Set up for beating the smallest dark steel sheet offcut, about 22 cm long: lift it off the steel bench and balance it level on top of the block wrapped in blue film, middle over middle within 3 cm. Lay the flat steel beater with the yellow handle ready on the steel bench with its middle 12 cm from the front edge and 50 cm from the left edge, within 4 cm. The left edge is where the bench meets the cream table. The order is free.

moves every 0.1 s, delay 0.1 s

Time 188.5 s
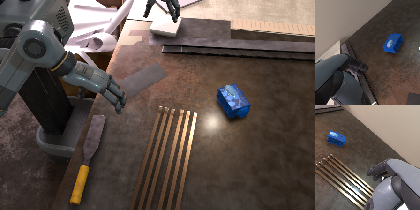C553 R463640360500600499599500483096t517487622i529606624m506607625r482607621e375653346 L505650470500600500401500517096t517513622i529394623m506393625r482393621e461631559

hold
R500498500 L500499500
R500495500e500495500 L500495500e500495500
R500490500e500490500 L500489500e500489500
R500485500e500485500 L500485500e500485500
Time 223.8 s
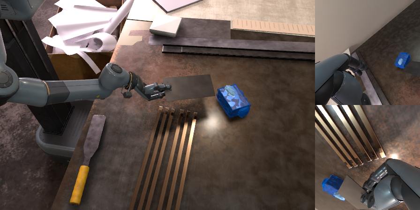C553 R514686407598498519501600507000t517541623i524553624m506553624r487551621e402623357 L505593470500600500401500517096t517513622i529394623m506393625r482393621e461574559

R550497497501505501500
R546497496500504501500
R541499497500504501500t505528486r500497499
R534501498501503501500
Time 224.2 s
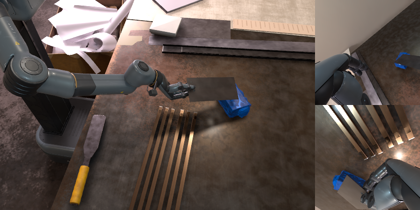C553 R536685406599499513500600508000t517541623i524553624m506553624r487551621e418623365 L505593470500600500401500517096t517513622i529394623m506393625r482393621e461574559

R527501499501503501500
R515500499
hold
hold
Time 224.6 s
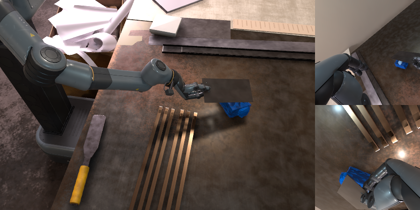C553 R548686405600500509499600509000t517541623i524553624m506553624r487551621e427622373 L505593470500600500401500517096t517513622i529394623m506393625r482393621e461574559

hold
hold
hold
R511504501
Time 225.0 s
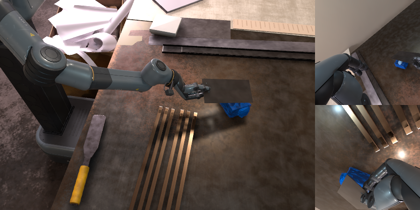C553 R548686405600500509499600509000t517541623i524553624m506553624r487551621e427622373 L505593470500600500401500517096t517513622i529394623m506393625r482393621e461574559

R521510502500500499500
R522516502
R518520500
R510519500
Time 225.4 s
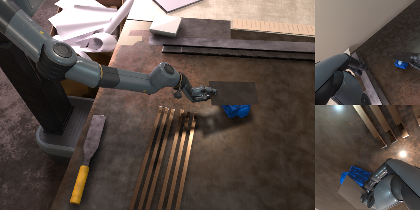C553 R557692405600500509499600509000t517541623i524553624m506553624r487551621e433628385 L505593470500600500401500517096t517513622i529394623m506393625r482393621e461574559

R503517501500500499500
R500515501
R499513500
R499509500
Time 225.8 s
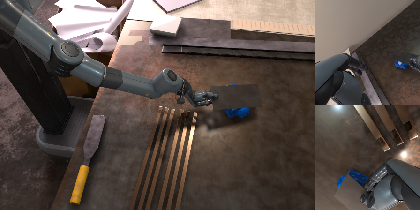C553 R558698405600499509500600509000t517541623i524553624m506552624r487551621e433633392 L505593470500600500401500517096t517513622i529394623m506393625r482393621e461574559

R499507500
hold
Rt505527487r500496498
hold
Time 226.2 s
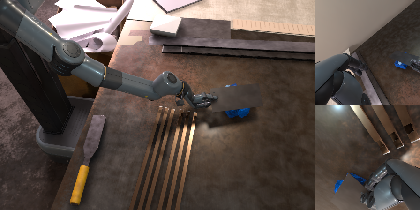C553 R558701405600499509500600508000t517541623i524553624m506552624r487551621e432636395 L505593470500600500401500517096t517513622i529394623m506393625r482393621e461574559

hold
R500500500500500501500t503514495i499492497m500496498r500498499
Rt499500500i500499500m500500501r500501500
R500499500500500500500t500499500i500501500m500501500
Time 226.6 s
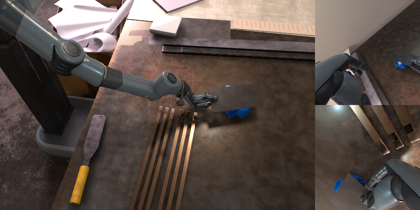C553 R558701405600500509499600508000t517540623i524553625m506553624r487551621e433635395 L505593470500600500401500517096t517513622i529394623m506393625r482393621e461574559

Rt500499500i500502500m500502500r500502500
Rt500499499i500502499m500502499r500502500
Rt500498500i500503500m500503500r500503500
Rt500491500i501509500m500509500r499511500
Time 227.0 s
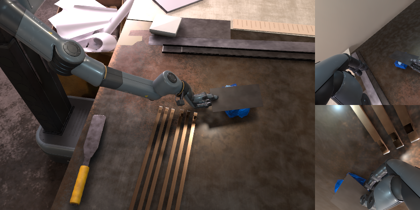C553 R558701405600500509500600508001t517538623i524555624m506555624r487553621e433635395 L505593470500600500401500517096t517513622i529394623m506393625r482393621e461574559

Ri501509500m500510500
Ri501507500
Rr500504500
Rr500502500
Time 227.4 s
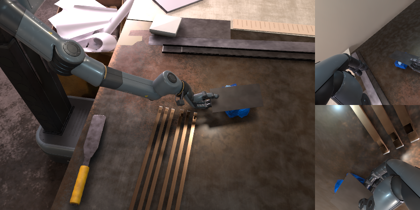C553 R558701405600500509500600508018t517530623i525564624m506564624r486564621e433635395 L505593470500600500401500517096t517513622i529394623m506393625r482393621e461574559

Rt500499500
R495500499
R486500496
R478499494
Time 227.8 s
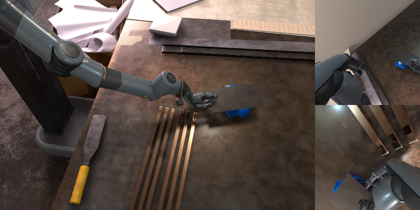C553 R556701405600500509499600508019t517529623i525565624m506565624r486565621e432635393 L505593470500600500401500517096t517513622i529394623m506393625r482393621e461574559

R473498494500500500500
R473493496
R476485497500500500500
R480482498
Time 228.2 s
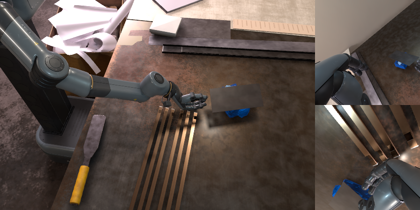C553 R544698403600500508499600508020t517529623i525565624m506565624r486565621e422633376 L505593470500600500401500517096t517513622i529394623m506393625r482393621e461574559

R484483499
R490487500
hold
hold
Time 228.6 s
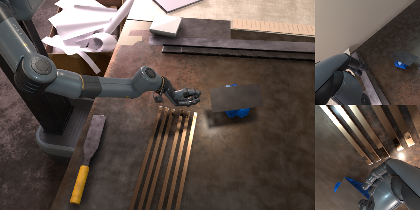C553 R539692402600500508499600508020t517529623i525565624m506565624r486565621e419628370 L505593470500600500401500517096t517513622i529394623m506393625r482393621e461574559

hold
hold
R486495494500500506500t500493500i501507500m500506500r499507500
R470491488499500512500t500488500i501512500m500512500r499510500
